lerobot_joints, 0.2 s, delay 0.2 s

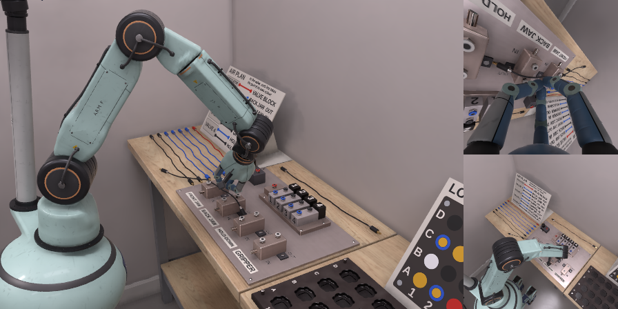R joints 31 19 113 39 63 -142, 375 -86 105, 5 55 -83, 7 83 56, 2, tips 0 -4 144, 10 6 148, -10 7 148. Torso joints 255. Camera -279 -1015 755, 53 73 -44, 81 -59 -2
{"j1.pos": 30.8, "j2.pos": 19.3, "j3.pos": 113.5, "j4.pos": 39.5, "j5.pos": 62.8, "j6.pos": -142.1, "grip.pos": 1, "thumb_x.pos": 0.0, "thumb_y.pos": -3.5, "thumb_z.pos": 144.1, "index_x.pos": 9.5, "index_y.pos": 6.3, "index_z.pos": 147.9, "middle_x.pos": -9.9, "middle_y.pos": 6.6, "middle_z.pos": 148.1, "t1.pos": 255.0}

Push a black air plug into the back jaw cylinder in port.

{"j1.pos": 25.2, "j2.pos": 15.7, "j3.pos": 113.9, "j4.pos": 28.0, "j5.pos": 53.8, "j6.pos": -132.2, "grip.pos": 0, "thumb_x.pos": 0.0, "thumb_y.pos": -4.1, "thumb_z.pos": 144.2, "index_x.pos": 8.4, "index_y.pos": 6.2, "index_z.pos": 147.3, "middle_x.pos": -8.4, "middle_y.pos": 6.2, "middle_z.pos": 147.4, "t1.pos": 255.0}
